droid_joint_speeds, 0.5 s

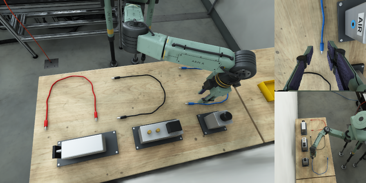R joints 18 110 -88 77 109 -96 160, 763 224 91, 0 0 -100, 99 -16 0, 35. Torso joints 570. Camera 947 -171 675, -40 15 -90, 20 98 7

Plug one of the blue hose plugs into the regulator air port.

[-0.01, -0.02, -0.02, -0.02, -0.01, 0.00, 0.02, 0.71, 0.000]
